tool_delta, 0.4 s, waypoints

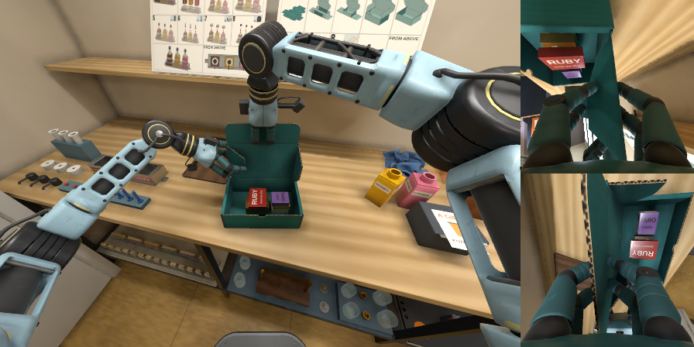R 7 262 416, 0 97 26, -1 26 -97, 0, tips 18 -6 130, 19 6 131, -19 6 130, -19 -6 130. L -69 343 415, 79 57 23, -17 -16 97, 19, tips 19 15 131, 19 -20 131, -19 -40 131, -19 14 132. Base. Head 0 43. Camera 495, 0 68 73, 100 0 0

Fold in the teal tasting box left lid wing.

R499500499500500500501t500531479i500457460m500460464r500540463 L499500502500500500481t500471482i500545470m500549483r500456466
